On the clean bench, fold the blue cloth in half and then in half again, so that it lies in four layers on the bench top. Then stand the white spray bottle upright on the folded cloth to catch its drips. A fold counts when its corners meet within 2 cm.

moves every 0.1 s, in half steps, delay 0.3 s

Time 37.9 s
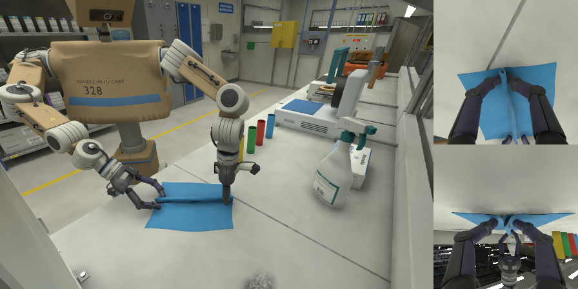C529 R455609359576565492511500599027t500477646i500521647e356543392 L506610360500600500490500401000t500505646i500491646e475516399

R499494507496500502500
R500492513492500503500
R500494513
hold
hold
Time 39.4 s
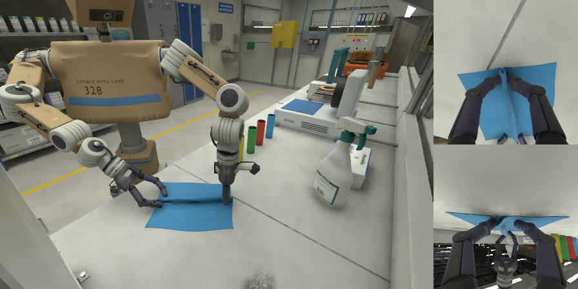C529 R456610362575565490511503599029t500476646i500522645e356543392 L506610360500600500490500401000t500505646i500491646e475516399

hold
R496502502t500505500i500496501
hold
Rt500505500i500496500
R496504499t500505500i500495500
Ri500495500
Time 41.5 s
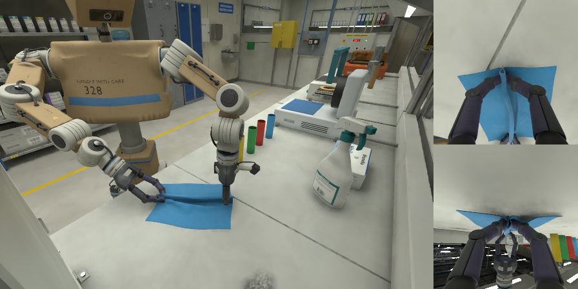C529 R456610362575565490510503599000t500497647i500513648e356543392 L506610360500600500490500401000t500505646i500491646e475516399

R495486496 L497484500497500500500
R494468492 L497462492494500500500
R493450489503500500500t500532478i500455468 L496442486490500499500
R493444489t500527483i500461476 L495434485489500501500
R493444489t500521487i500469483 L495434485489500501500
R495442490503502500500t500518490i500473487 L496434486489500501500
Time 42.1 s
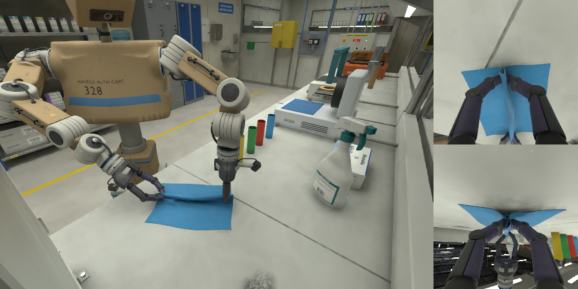C529 R456606361574566490511503599000t500497647i500513647e355541391 L506605358499600497490497401000t500505646i500491646e474514399

R494446500 L498436496492500501500
R496454517503500500500 L499442510494502500500
R499482541 L500472537500502500500
R502510559 L502508559506500500500
R503526561 L504528564511500499500
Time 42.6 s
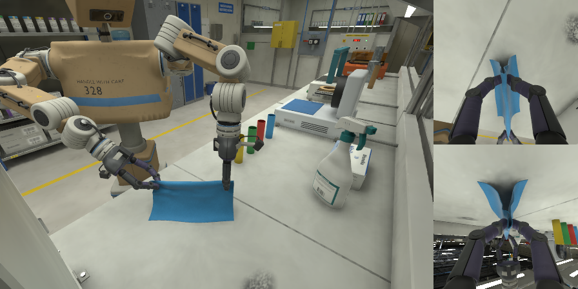C529 R455592359575566491512501599000t500497647i500513648e353532389 L506588354499599488490488401000t500505646i500491646e471503402

R503532555 L505536559511500499500
R503536552 L503540555511500499500
R501536548 L503540555511500499500
R501532545 L501536551508500499500
R502528544e508516506 L501534548507500498500
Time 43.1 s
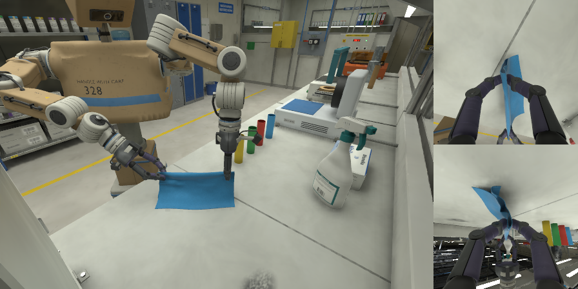C529 R456597373575566491511500599000t500497647i500513648e351534388 L508593368499600494489493401000t500505646i500491646e466502401

R500522537 L501528543
R501516533 L500524540503500500500e503512497
R500514531 L501520535503500500500
R501514533 L501520535
R499514528 L500518534
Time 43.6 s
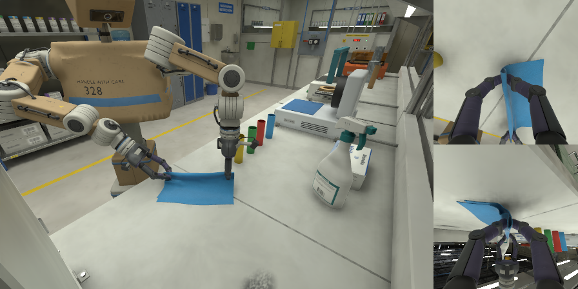C529 R457605383575566491511500599000t500497647i500513648e352540389 L509603381500600499489499401000t500505646i500491646e464508400

R499510523 L501516530
R498504514 L500508518
hold
hold
hold
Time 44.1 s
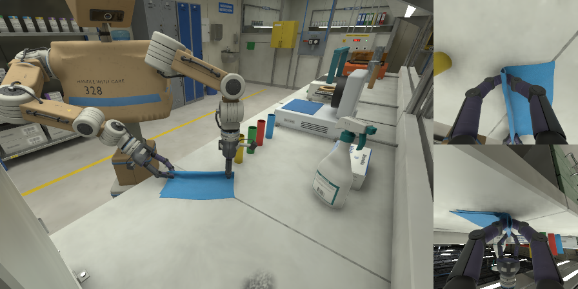C529 R458609390575566491511500599000t500497647i500513648e353543391 L510608389500600501489501401000t500505646i500491646e464511399

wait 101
R498496509t500517490 L499496507t500469478i500544466
R500496513t500509494i500481491 L498494512t500479486i500533478
R498492514t500492498i500497496 L498492512t500500496i500508494
R498488514t500492499i500498498 L498488512t500507500i500498500
R496480517t500480500i500512500 L500476516t500520501i500482501
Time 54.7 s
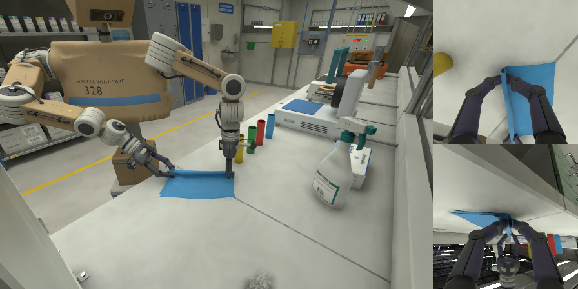C529 R458609391575566491511500599000t500497647i500513648e353543391 L510608390500600501489501401000t500505646i500491646e464512399

R493470520t500489501i500508502 L499464517t500514502i500487502
R484458518t500483500i500517501 L498448509t500518501i500481501
R478454513t500486500i500515500 L497442497t500512500i500486500
R482468509 L497460497e505458512
L497486500e517456514
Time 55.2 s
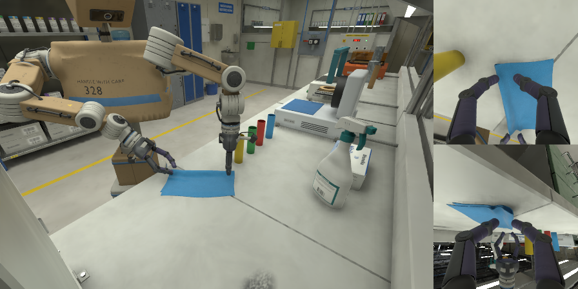C529 R458604395575566491511500599022t500480646i500519647e353542390 L510603393500600500489500401027t500523646i500479647e463509400

L499496502i500498500e523458517
R492490501 L497490497500502500500t500507500i500493500e515464516
R468466494 L492468488498506499500t500510500i500490500e500466516
R442450490 L486454480497514497500
R424452490 L480466480497524497500
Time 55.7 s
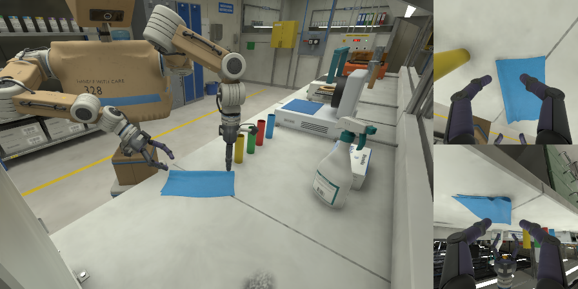C529 R455599396574566491511500599049t500466646i500532647e350538389 L510596392500600501489501401050t500534646i500467647e465497403

R415460495e423466479 L476486485497532497500
R411470500 L476496488495536496500
R408478503 L478498489495538496500
R410480504 L478500492495538496500e483500501
R418482504 L477500491495536496500
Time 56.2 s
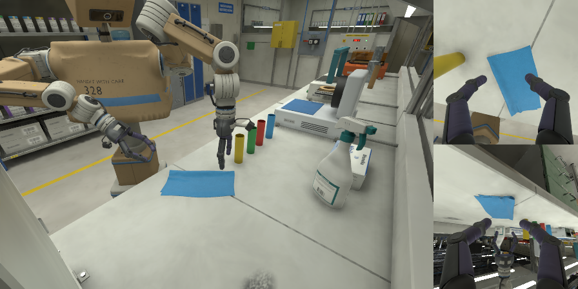C529 R437588394575566491512500599050t500466646i500533647e335531383 L506590387502600498469499405069t500543646i500457647e461492406

R436486504 L477498491494536498500
R458490503 L477498491494538498500
R480494504 L479498490495536496500e489492507
L478498489495536496500e500478513
R499498502 L477498491495536496500e504476514
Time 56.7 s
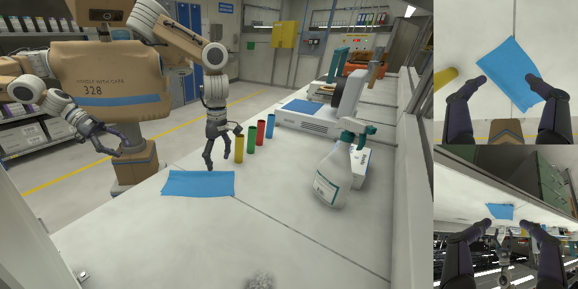C529 R417584395575566491512500599050t500466646i500533647e314527383 L500590383503600493438496421069t500543646i500457647e454492406

L477498491495538496500e505478512
L477498491494536498500e503486508
L479498490494536498500e505488507
L479498490495536496500e503490505
L478498489495536496500e503492505
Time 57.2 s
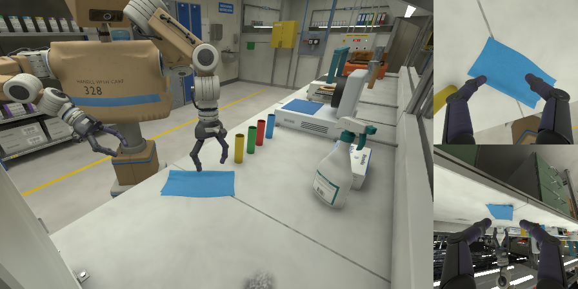C529 R416584395575566491511500599050t500466646i500533647e312527383 L494591380503599488415496448069t500543646i500457647e453487409

L478498489495538496500e500496503
L479498490495536496500e499498502
L477498491495538496500e503496503
L477498491496536499500e504498501
L479498490496534499500e501502498
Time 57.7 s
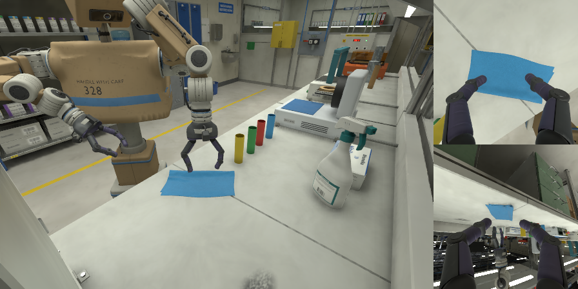C529 R416584395575566491511500599050t500466646i500533647e312527383 L488591377501598483402498480069t500543646i500457647e453484411

L484500491497528497500e503500500
L490498497497516497500
hold
hold
hold
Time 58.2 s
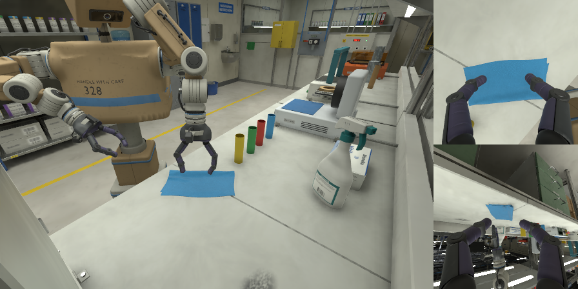C529 R416584395575566491511500599050t500466646i500533647e312527383 L483591373498598480400500510069t500543646i500457647e453483412

L503514497500498500500
L506532490500496500500
L509546484502492501500
L510550482500492500500
L509546487499492502500
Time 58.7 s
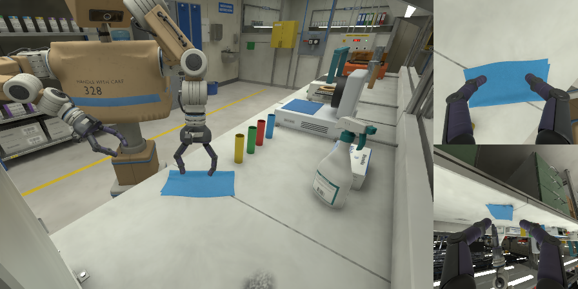C529 R416584395575566491511500599050t500466646i500533647e312527383 L484594373498598479400500509069t500543646i500457647e453484411

L505540491499494502500
L504532495
L501524498
L500512503
hold
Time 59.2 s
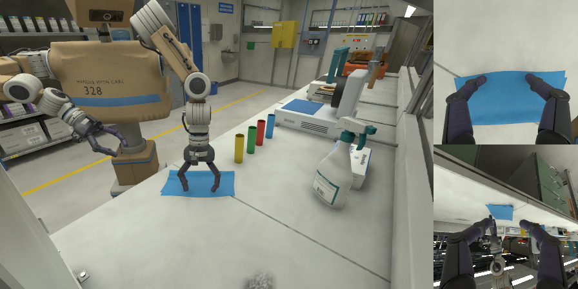C529 R416584395575566491511500599050t500466646i500533647e312527383 L486606368498598480400499503069t500543646i500457647e457494405

hold
hold
L499498502
L499502502
L499506502
L499504502
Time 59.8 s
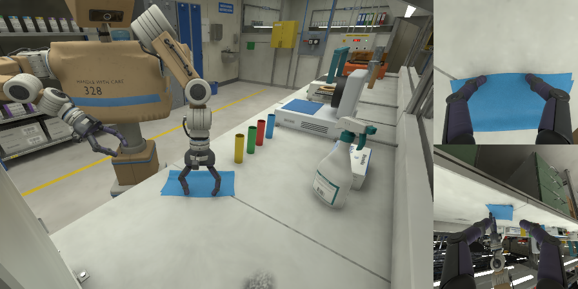C529 R416584395575566491511500599050t500466646i500533647e312527383 L486609368499598479400499503069t500543646i500457647e458497403

hold
L499502502500500500500
hold
L498502506
L497500510500502503500
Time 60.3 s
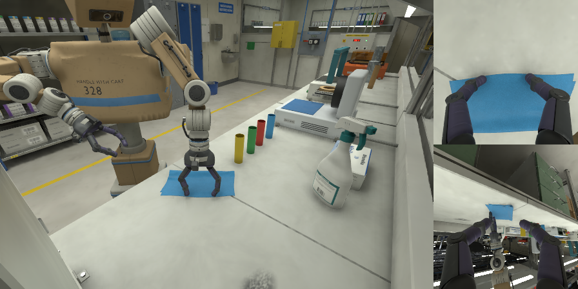C529 R416584395575566491511500599050t500466646i500533647e312527383 L486610368500598479400500503069t500543646i500457646e457498403

L497500513
L497502513500502500500i500500501
L495502515500504500500
L495500515
hold
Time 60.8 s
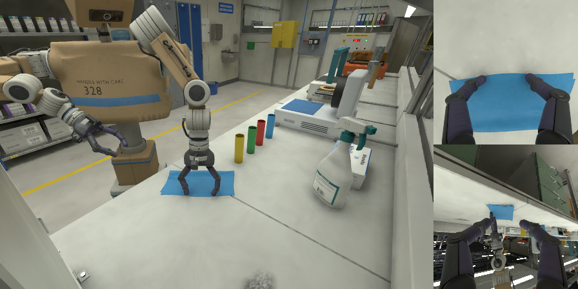C529 R416584395575566491511500599050t500466646i500533647e312527383 L486610369499598479400500505070t500543646i500457646e457498403

hold
hold
R518506497t500512500i500488500 Li500501500
R542518491
R564528484t500512500i500488500e561518497
R577534481t500504499i500494499e569524499 Li500502500
